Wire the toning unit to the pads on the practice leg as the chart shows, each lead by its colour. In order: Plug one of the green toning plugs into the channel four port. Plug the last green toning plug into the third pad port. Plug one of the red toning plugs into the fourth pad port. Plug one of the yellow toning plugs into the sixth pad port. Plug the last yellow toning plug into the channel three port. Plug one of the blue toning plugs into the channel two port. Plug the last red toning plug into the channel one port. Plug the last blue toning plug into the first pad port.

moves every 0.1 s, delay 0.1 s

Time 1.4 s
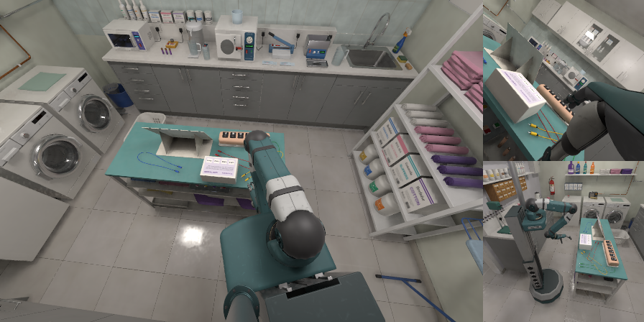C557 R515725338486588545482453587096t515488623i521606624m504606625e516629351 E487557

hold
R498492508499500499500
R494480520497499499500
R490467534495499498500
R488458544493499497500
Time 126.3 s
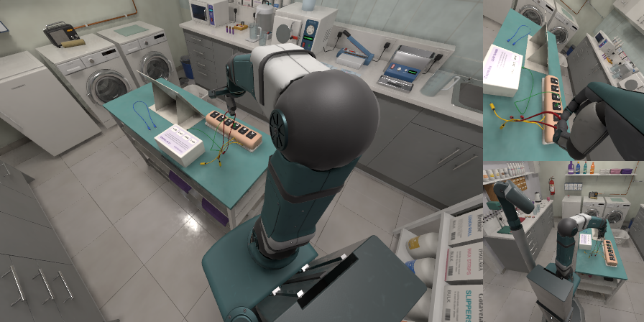C553 R491606390502600494476507597000t518539606i519552607m506545563e522531282 E469553

R500467500
R501469500501500500500
R501474500501500500500
R500481501
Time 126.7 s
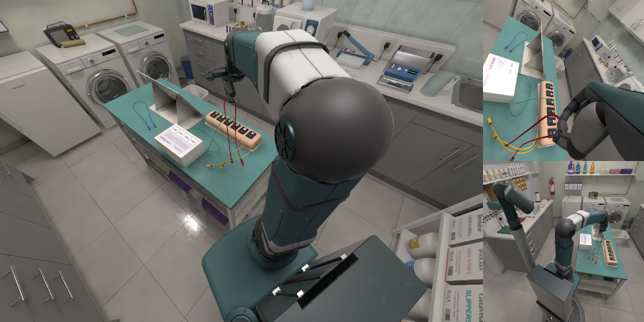C553 R491593390501600495476505597000t518539606i519552607m506545563e522531279 E469553

R500489501
hold
hold
hold
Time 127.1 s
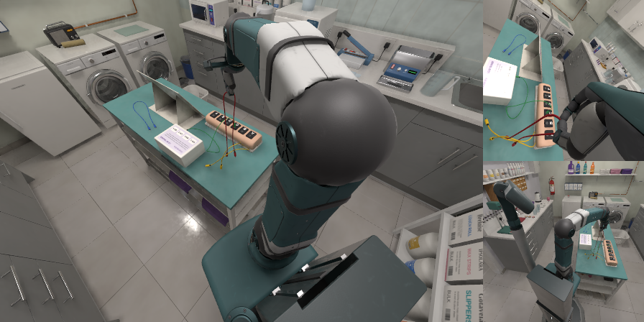C553 R491589390501600496475504597000t518539606i519552607m506545563e522531279 E469553

hold
hold
hold
hold
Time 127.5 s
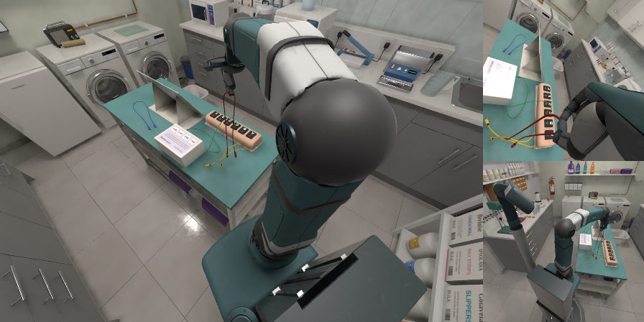C553 R491589390501600496475504597000t518539606i519552607m507545563e522531279 E469553

R499499501499493495500
R498498502497485490500
R497498503496478486500
R497498504495474484500
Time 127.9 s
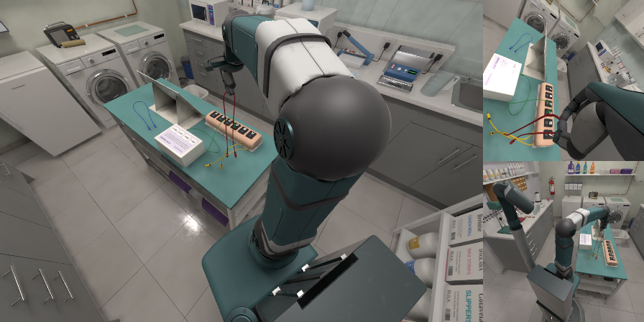C553 R491589390511599494463509592000t518539606i519552607m506545563e521531283 E469553

R497497503494472484500
R497497503494471485500
R497497503495471485500
R497497502495470486500
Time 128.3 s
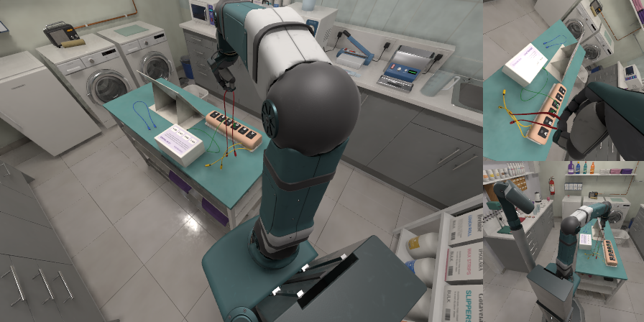C553 R490588392535593497434528570000t518539606i519551607m506545563e518532292 E469553

R497497502496470487500
R497498501496469488500
R497498500497469489500
R497498500498469490500
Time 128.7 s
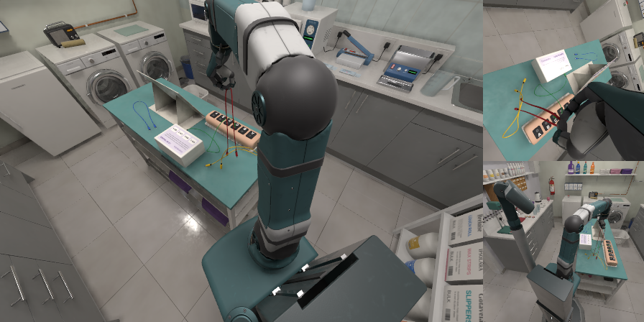C553 R490586393551585513416546530000t518539606i519551607m506545563e516534297 E469553

R498497500498469490500
R498497500498469491500
R498497501499470492500
R499497500499472493500
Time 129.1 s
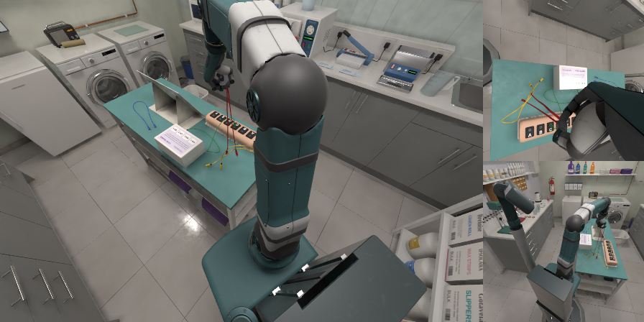C553 R489585394552579532417556496000t518539606i519551607m506545563e515534299 E469553

R500497500499478494500
R501498500499484496500
R500499501500491498500
hold
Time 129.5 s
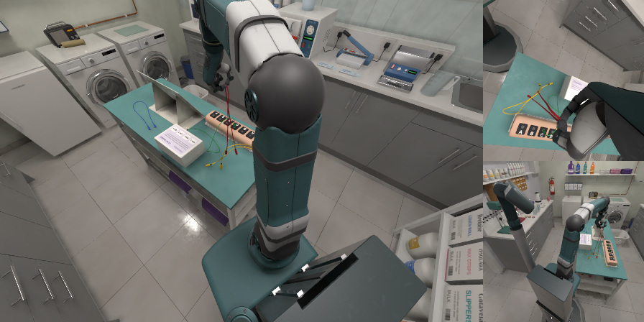C553 R489584395546576546426562472000t518539606i519551607m507545563e515534299 E469553

hold
hold
hold
hold
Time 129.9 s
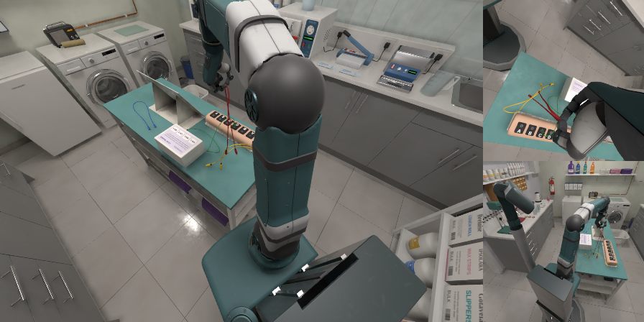C553 R488584395546576546427562471000t518539606i519551607m506545563e515534299 E469553

R501493500501500500500
R501486500502500501500
R502479499503500501500
R502476499503500501500
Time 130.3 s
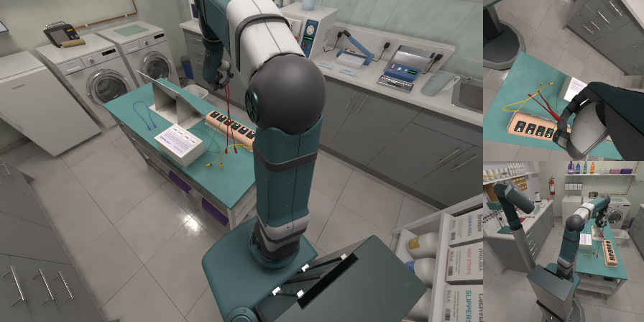C553 R489580395545575548426562473000t518539606i519551607m506545563e515534298 E469553

R502473499504500501500
R502473499504500501500
R501472498504500502500
R500472498504501502500
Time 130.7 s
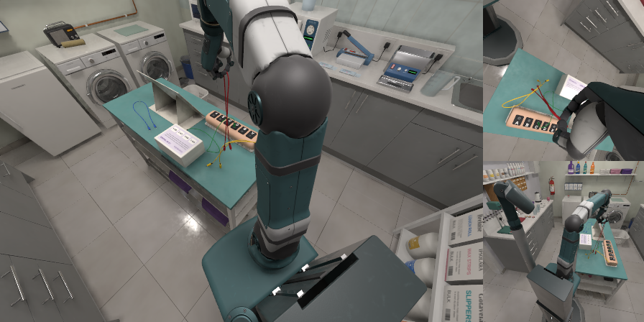C553 R489568394544573552425562476000t518539606i519551607m506545563e516533296 E469553

R500474498503500501500
R501478499503500501500
R502482500
R502486500502500501500
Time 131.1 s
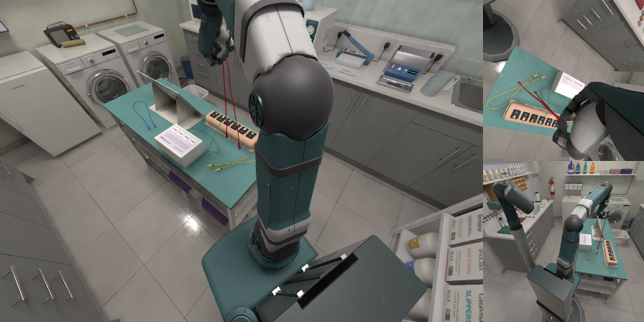C553 R489558394543572555424561479000t518539606i519551607m507545563e516533296 E469553

R501492501501500500500
hold
hold
R501500500
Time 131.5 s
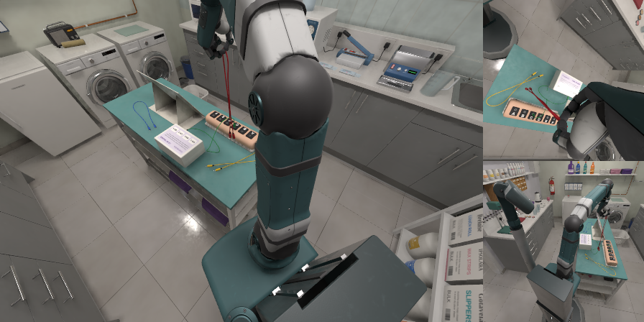C553 R489556394543571556424561480000t518539606i519551607m506545563e516533296 E469553

hold
hold
hold
hold
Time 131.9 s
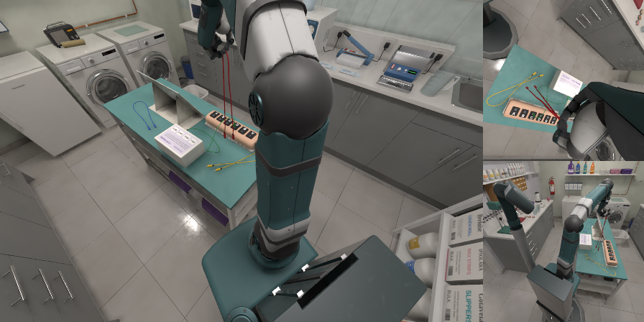C553 R490556394543571556424561480000t518539606i519551607m507545563e516533296 E469553

hold
hold
hold
hold
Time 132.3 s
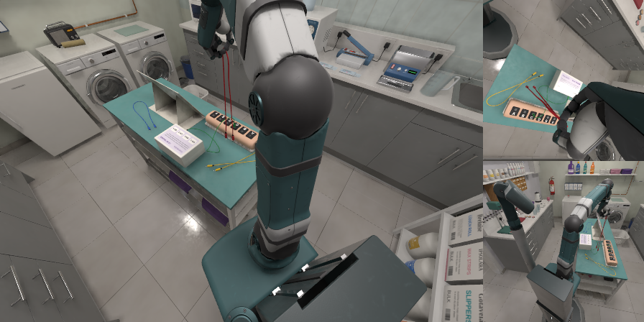C553 R490556394543571556424561480000t518539606i519551607m507545563e516533296 E469553

hold
hold
hold
hold
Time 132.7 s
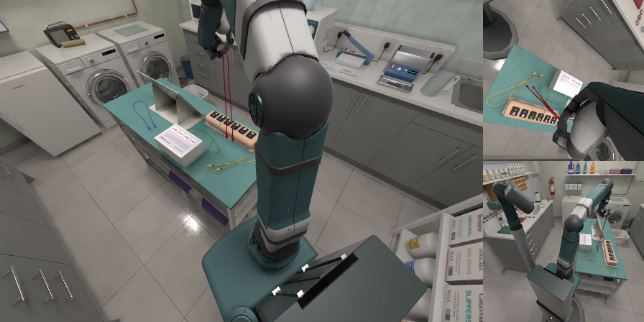C553 R490556394543571556424561480000t518539606i519551607m507545563e516533296 E469553

hold
hold
hold
hold
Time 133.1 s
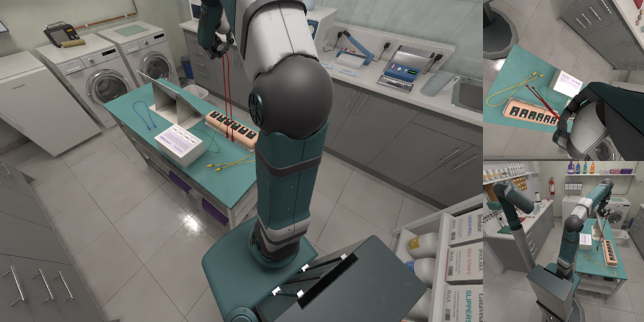C553 R490556394543571556424561480000t518539606i519551607m507545563e516533296 E469553

hold
hold
hold
hold
hold
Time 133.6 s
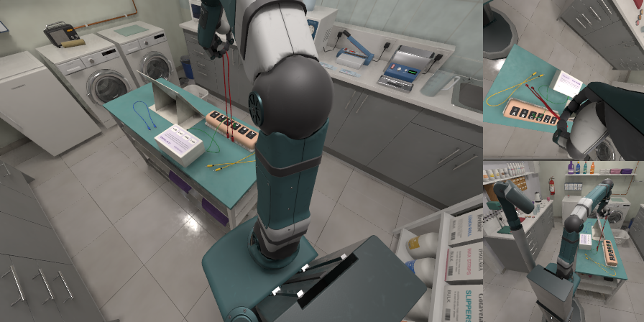C553 R490556394543571556424561480000t518539606i519551607m506545563e516533296 E469553

R497507494500502501500
R493515488499505503500
R490522483499507504500
R487525480498508504500
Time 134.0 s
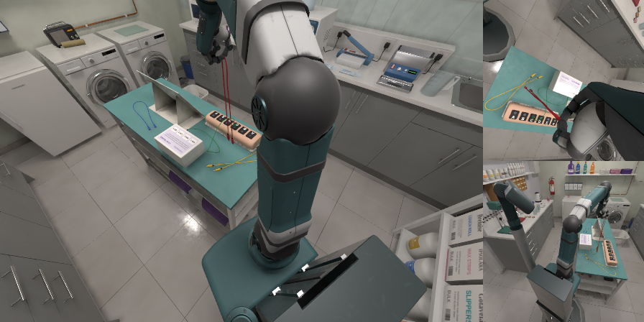C553 R487563389544573552420558485000t518539606i519551607m506545563e517532292 E469553

R487528478498508504500
R487528478498508504500
R487527477498508504500
R487527477498508504500
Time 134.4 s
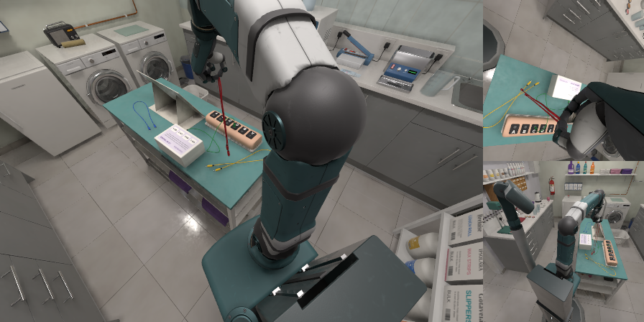C553 R483573381545577545416554492000t518539606i519551607m506545563e520531284 E469553

R486527478498508504500
R486526480497508504500
R486524481497508504500
R486523483498508504500
